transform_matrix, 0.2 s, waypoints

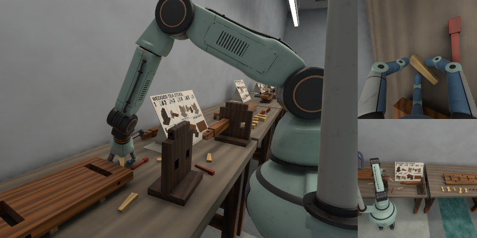R 575 51 22, 45 -36 -82, -64 51 -58, 40, tips 0 -28 147, 25 14 146, -24 14 147. Base. Camera -21 584 399, 51 -83 -25, -85 -53 4
matrix: -0.626 -0.637 0.449 0.575 -0.780 0.511 -0.362 0.051 0.001 -0.577 -0.817 0.022; gripper: 0.040; thumb: 0.000 -0.028 0.147; index: 0.025 0.014 0.146; middle: -0.024 0.014 0.147
base: 0.000 0.000 0.000

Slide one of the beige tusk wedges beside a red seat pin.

matrix: -0.626 -0.637 0.449 0.575 -0.780 0.511 -0.362 0.051 0.001 -0.577 -0.817 0.028; gripper: 0.041; index: 0.025 0.015 0.146; middle: -0.025 0.015 0.146
